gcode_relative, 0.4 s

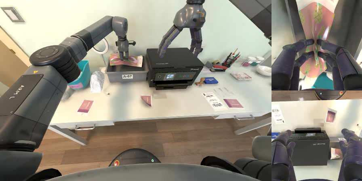R 567 -245 357, 0 0 -100, 0 100 0, 151, tips 22 -87 176, 22 87 176, -22 87 176, -22 -87 176. L 867 43 168, 28 -1 -96, -96 4 -28, 5, tips 22 7 174, 22 -17 174, -22 -14 173, -22 9 172. Camera 128 -5 572, 66 -4 -75, -6 -100 0

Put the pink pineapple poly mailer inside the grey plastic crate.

T1 G91 G1 X0.0 Y0.1 Z0.0
T2 G91 G1 X0.4 Y-0.3 Z-75.4 A0.0 B0.0 C0.0 S0.0
